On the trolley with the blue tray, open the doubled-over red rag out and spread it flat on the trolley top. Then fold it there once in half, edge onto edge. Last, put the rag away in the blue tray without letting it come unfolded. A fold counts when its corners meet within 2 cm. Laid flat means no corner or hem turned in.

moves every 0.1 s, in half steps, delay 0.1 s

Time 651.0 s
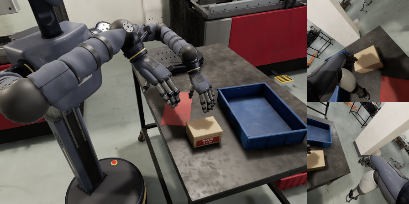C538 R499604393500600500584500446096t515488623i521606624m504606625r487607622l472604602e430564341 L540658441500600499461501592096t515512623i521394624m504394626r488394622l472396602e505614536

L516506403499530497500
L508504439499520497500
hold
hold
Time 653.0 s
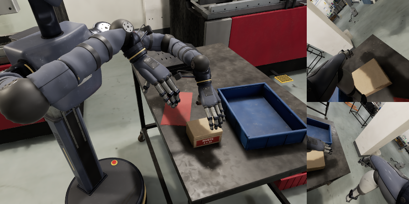C538 R499604393500600500584500446096t515488623i521606624m504606625r487607622l472604602e430564341 L543662425501600499478501597096t515534609i521373610m504373611r487373608l470379588e510619523

L499544497t500497503i500504504m500505504r500504503l501502502
L499538497i500504503
L497534497t500497502
L498528499t500499500i500502501
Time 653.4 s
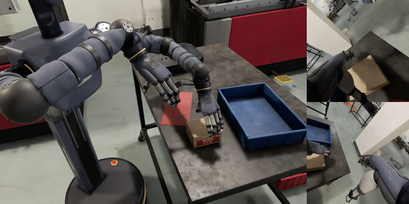C538 R499604393500600500584500446096t515488623i521606624m504606625r487607622l472604602e430564341 L543671425500600500478500597096t515530613i521379614m504378615r488378612l471382591e509623522

L498526499t500495503i500504502m500502501
L500524500t500500501i500499500m500501500
L498524499t500496503i500502501m500502501
L498518499t500491504i500505502m500503501
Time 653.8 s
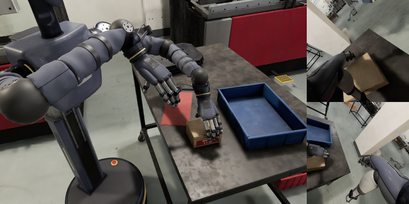C538 R499604393500600500584500446096t515488623i521606624m504606625r487607622l472604602e430564341 L542676425500600500477500597096t515527615i521380615m504380616r488378612l472382591e508625521

Lt500501499i500499500m500498500
Li500497499
Lm500497499
Lt500501499i500501500m500501500r500501501
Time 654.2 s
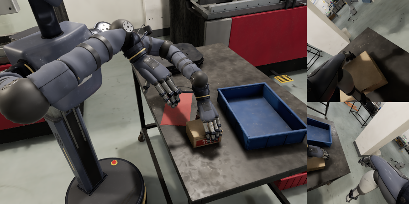C538 R499604393500600500584500446096t515488623i521606624m504606625r487607622l472604602e430564341 L542678424500600500478500597096t515526615i521380615m504379616r488378612l472382591e508625521

Lt500494504i500510506m500510506r500509506l500507506
L500498500t500488507i500512508m500512508r500512508l500510508
Lt500489507i500511507m500512507r500512508l500510508
Li500512505m500512504r500512504l501511508
